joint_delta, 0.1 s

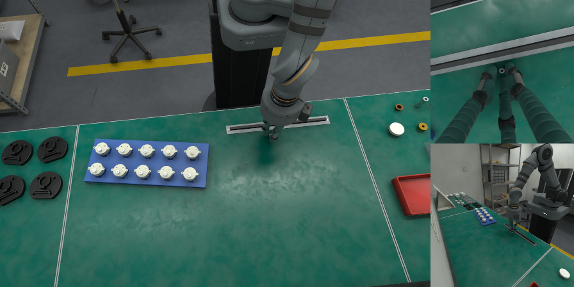R joints -63 87 30 123 -8 31 -62, 416 10 815, 0 0 -100, -49 87 0, 19. Torso joints 695. Base. Camera 754 -163 1528, -42 0 -91, 10 99 -4

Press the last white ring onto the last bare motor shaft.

R499502498503500499501500
